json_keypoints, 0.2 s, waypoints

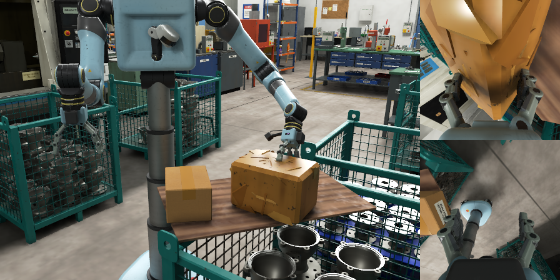R 513 -241 1101, 0 0 -100, 0 -100 0, 104. L 425 438 976, 61 -32 -72, -46 60 -65, 104. Camera 1625 11 1489, -94 12 -31, 13 99 0
{"right": {"points": [512.8, -240.8, 1220.7, 513.0, -179.0, 1100.6, 513.0, -303.0, 1100.8]}, "left": {"points": [351.3, 475.8, 1063.0, 396.2, 474.9, 935.6, 453.1, 400.2, 1016.5]}}

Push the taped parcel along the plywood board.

{"right": {"points": [514.8, -241.2, 1219.7, 514.8, -179.2, 1099.7, 514.8, -303.2, 1099.7]}, "left": {"points": [368.8, 442.2, 1055.9, 412.4, 442.7, 928.1, 469.6, 366.5, 1007.3]}}
